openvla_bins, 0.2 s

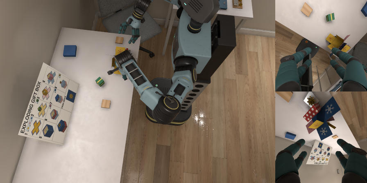R -66 -339 1263, -45 67 59, 66 69 -29, 80, tips 19 -48 131, 19 48 131, -19 48 131, -19 -48 131. L -77 -118 1151, -7 13 99, -48 -87 8, 50, tips 19 34 131, 19 -32 131, -19 -34 131, -19 33 131. Base. Camera 2118, 2 -37 -93

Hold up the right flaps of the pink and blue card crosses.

126 131 127 134 140 133 184 128 128 128 128 128 128 128 128 128 128 128 128 126 132 131 132 122 149 54 128 123 128 128 132 127 128 133 127 128 123 127 128 128 128
